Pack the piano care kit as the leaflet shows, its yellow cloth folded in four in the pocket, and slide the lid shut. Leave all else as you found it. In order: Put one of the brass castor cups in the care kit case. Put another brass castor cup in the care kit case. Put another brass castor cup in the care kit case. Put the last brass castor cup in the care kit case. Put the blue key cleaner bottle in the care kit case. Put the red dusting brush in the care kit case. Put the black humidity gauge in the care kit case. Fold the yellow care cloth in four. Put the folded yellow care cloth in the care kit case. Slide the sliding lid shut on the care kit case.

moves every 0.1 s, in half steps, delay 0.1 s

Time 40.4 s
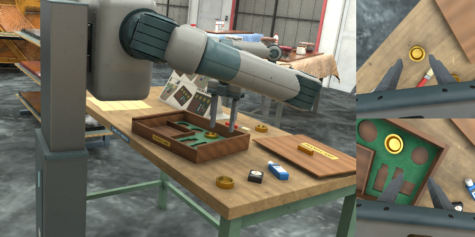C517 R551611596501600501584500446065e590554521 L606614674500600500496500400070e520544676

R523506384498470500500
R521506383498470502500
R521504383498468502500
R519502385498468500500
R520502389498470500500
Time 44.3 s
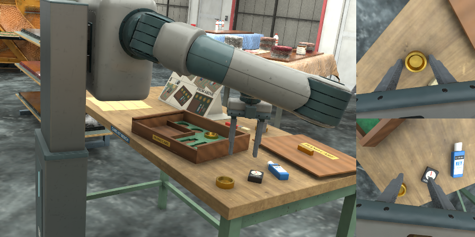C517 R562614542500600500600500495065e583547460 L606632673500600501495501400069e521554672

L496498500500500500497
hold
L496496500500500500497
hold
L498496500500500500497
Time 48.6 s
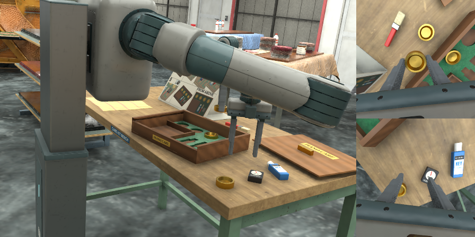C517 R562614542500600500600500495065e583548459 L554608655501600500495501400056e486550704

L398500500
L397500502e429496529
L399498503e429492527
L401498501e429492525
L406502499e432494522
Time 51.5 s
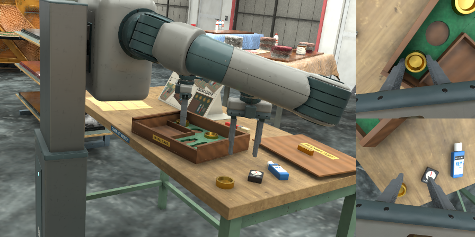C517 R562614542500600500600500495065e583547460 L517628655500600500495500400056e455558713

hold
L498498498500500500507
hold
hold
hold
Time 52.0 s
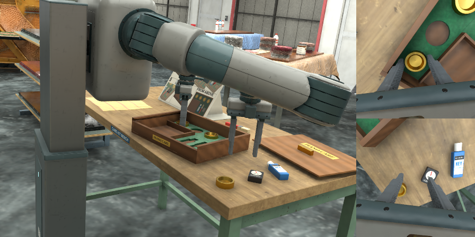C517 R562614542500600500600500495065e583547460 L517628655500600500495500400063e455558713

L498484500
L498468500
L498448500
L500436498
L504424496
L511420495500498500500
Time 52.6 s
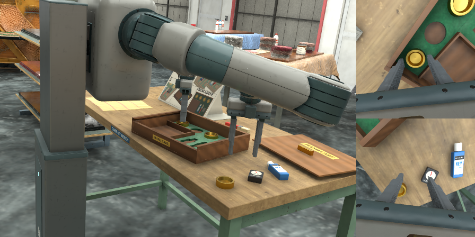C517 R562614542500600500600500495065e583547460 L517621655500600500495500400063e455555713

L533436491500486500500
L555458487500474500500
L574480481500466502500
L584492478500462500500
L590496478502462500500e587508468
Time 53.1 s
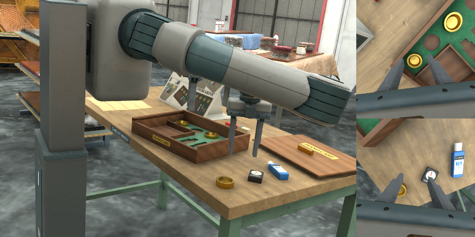C517 R562614542500600500600500495065e583547460 L525609653500600500507500400063e465552712

L590498478502460498500e586502466
L592498479500462498500e582504464
L590498478500462498500
L592496481500462498500
L590498480500460498500
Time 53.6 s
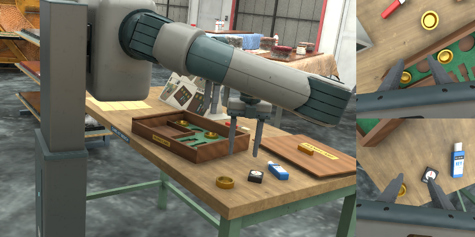C517 R562614542500600500600500495065e583547460 L543609649499600500533500405063e483553705

L590498478500460498500
L589500476500462498500
L580508479502466498500
L568522482502472498500
L543540490500482498500
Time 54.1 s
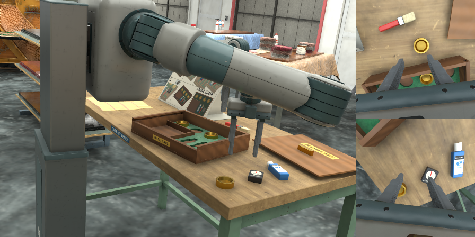C517 R562614542500600500600500495065e583547460 L565609644499600500561500420063e498554695

L520554496500490498500
L504556500
L498548500
L498530500
hold
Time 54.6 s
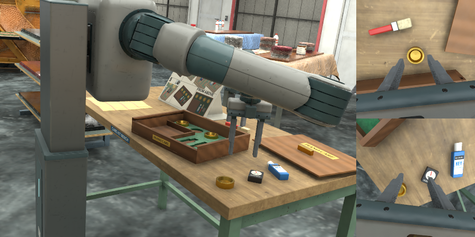C517 R562614542500600500600500495065e583547460 L571619643499600500567501426063e501560691

hold
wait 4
L498498502
hold
hold
L498512504500500500507
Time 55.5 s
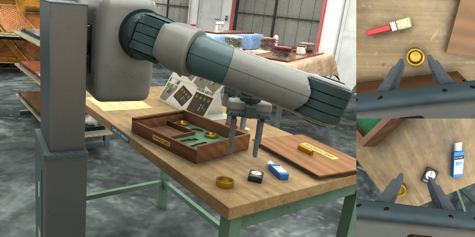C517 R562614542500600500600500495065e583547460 L571622643500600500567500426063e501561690

L497526506
L497540506
L498542504
L498540500e499514494
L498532500
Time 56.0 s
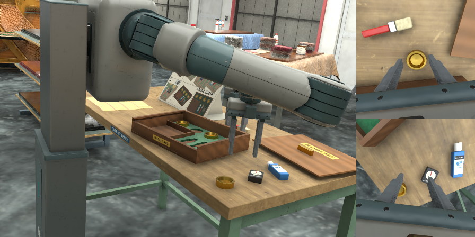C517 R562614542500600500600500495065e583547460 L571628644499600500567501426070e500564690

L498520500
hold
hold
hold
L498498500500500500497
hold
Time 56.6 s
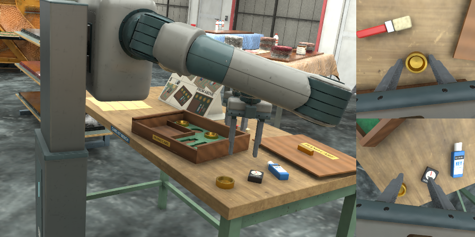C517 R562614542500600500600500495065e583547460 L571632644500600500567501426070e500565689

L498498500500500500497
hold
L498498500500500500497
hold
L498498500500500500497
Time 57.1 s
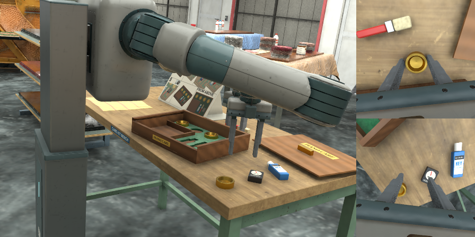C517 R562614542500600500600500495065e583547460 L571632644499600500567501426060e500565689

hold
L498498500500500500497
hold
L498498500500500500497
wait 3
L498486502
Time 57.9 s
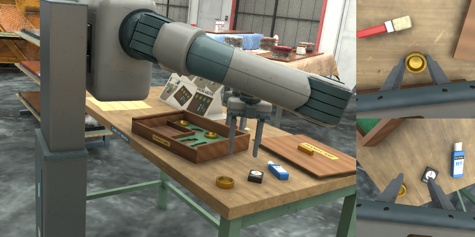C517 R562614542500600500600500495065e583547460 L571632644499600500567501426056e500565689

L496472502
L498454502
L498440502
L498426502
L496418502
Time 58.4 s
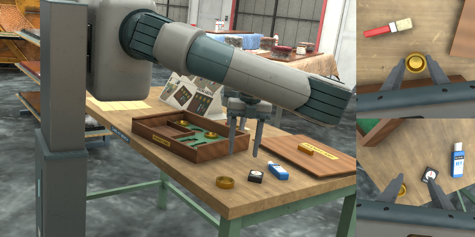C517 R562614542500600500600500495065e583547460 L571624644499600500567501426056e500562690

L492416501
L484422498
L460442496
L438464492e473486526
L419484490e459496532
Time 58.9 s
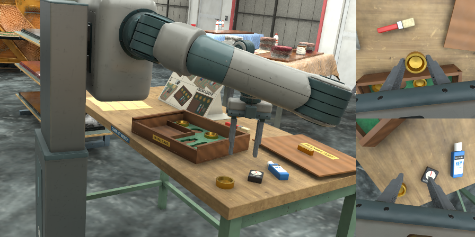C517 R562614542500600500600500495065e583547460 L568609644500600501567501426056e501555693

L411494490e454490536
L409500489e452480540
L408500491e452484536
L407498489e453492532
L407498487e453500528
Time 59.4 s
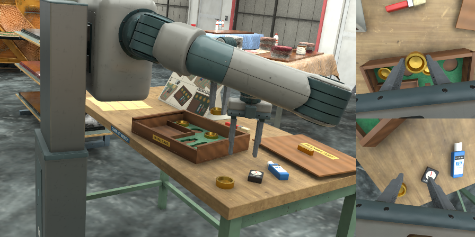C517 R562614542500600500600500495065e583547460 L549608642500600501567501426056e491552701

L411504488
L421512490
L440532492
L462552496498502500500
L480562498
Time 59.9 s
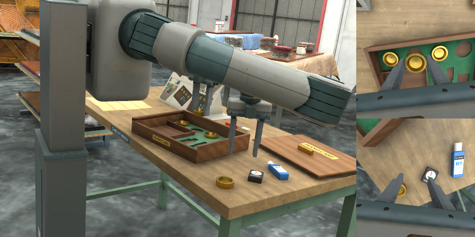C517 R562614542500600500600500495065e583547460 L533611639500600501567501426056e481553705

L490562499
L496554500
L498542498
L500526498
hold
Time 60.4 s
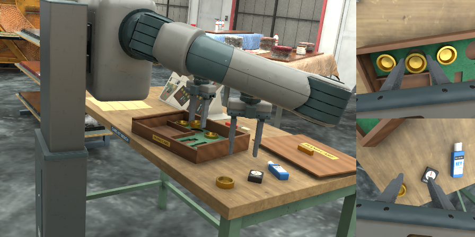C517 R562614542500600500600500495065e583547460 L531624639500600500567500425056e477560705

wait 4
L498500500
L498504502
L498508502
L498510502
L498512500
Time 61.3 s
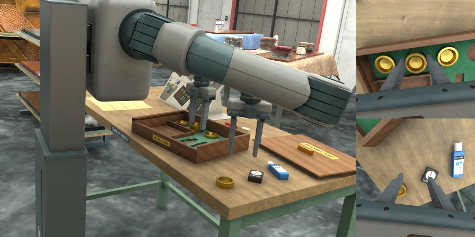C517 R562614542500600500600500495065e583547460 L531625639500600500567500425056e477562705

L500512500
L500510500
hold
hold
hold
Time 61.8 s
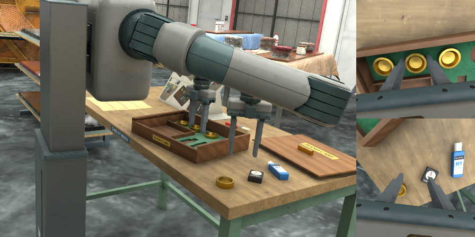C517 R562614542500600500600500495065e583547460 L531628640500600500567500425056e476563704

hold
hold
L498500498
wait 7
L498500498500500498507
hold
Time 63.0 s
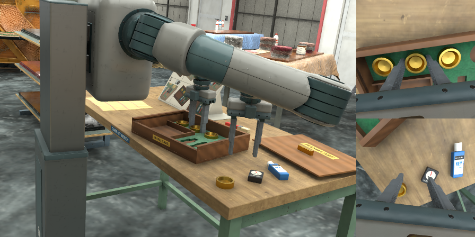C517 R562614542500600500600500495065e583547460 L531628639500600500567500425056e477563704

hold
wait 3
R498496500 L498496500
R498486500e502484502 L498486500e502484500
R498468500e502468502 L498468500e502468500
R498450500e502452502 L498450500e504452500
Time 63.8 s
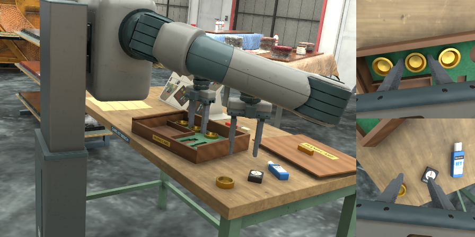C517 R562614542500600500600500495065e583546460 L532628639500600500566500425063e477563704

R498438500e502446502 L498440500e504448500
R498442500e502448502 L498442500e504450500
R498450500e502456502 L498452500e502454498
R498456500e500458502 L498456500e502456498
R498456500e500456502 L498456500e502456498
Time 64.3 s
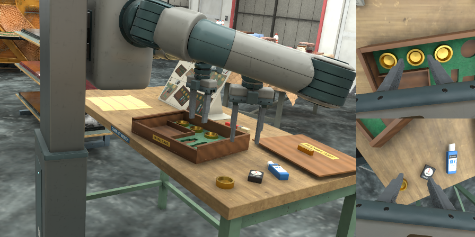C517 R562603542500600500600500495065e584536460 L532617639501600500567500425063e477552705

R498454500e500456502 L498454498e502456498
R498462500e500460502 L498462498e500460496
Re498474502 Le500472496
hold
hold
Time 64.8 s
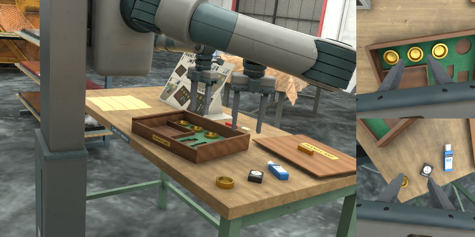C517 R562594542500600500600500495065e583527460 L532609639501600500567500425063e477543704

hold
hold
hold
R496502498500500500505 L504496502500506500497
R494508495 L513496507500512500500
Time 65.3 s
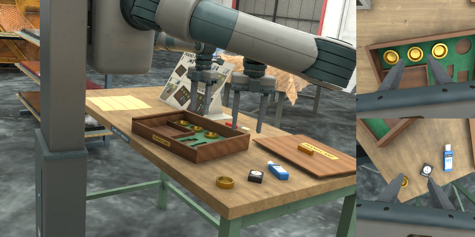C517 R562594542500600500600500495065e583527460 L532609639501600500566500425063e477543704

R493514493 L525498510500518500497
R491520493 L533498513500524500500
R491524491 L541498516500530500497
R491530489 L548498519500536500500
R491532489 L554496519500538500497
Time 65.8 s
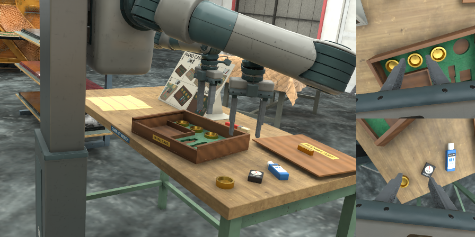C517 R561599540500600500600500495070e582529459 L538608642500600500553500415054e479541704

R489534489 L556496519500540500500
R489532489 L556494519502540500497
R489534489 L556494521502540500500
R489532489 L556496521502540498497
R489534489 L556498521500540498500
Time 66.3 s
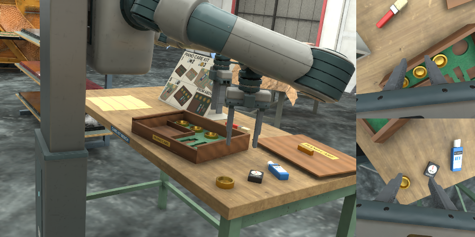C517 R559606538500600500600500495070e580533456 L551608646499600500526500403045e486538701

R489534489 L554498523500540498497
R489534489 L550500525500540500500
R489530487 L544502528500540500497
R487528487 L535504531500540500500
R485526485 L529508535500540498496
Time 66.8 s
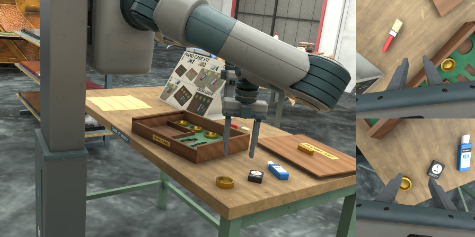C517 R557614536500600500600500495070e578537454 L562608652499600500495500400039e492536699

R482524482 L527510537500540498500e510488497
R482522480 L526510539500540498500
R482520478 L528508539502540498500
R480518476 L528510539502540498500
R479518472 L528510539500540498500
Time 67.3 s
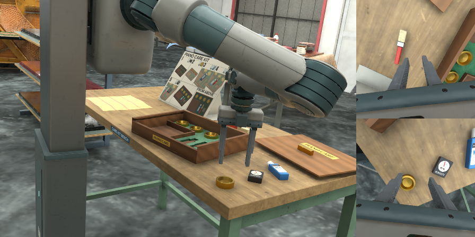C517 R554619532500600500600500495070e575539451 L569611660500600500465500406035e493534698

R479516472 L526510539500538500500
R479512472 L525508536500538500500
R480510476 L521508532500534500500
R482508480 L517506530500530498500
R485508485 L516504524500524498500
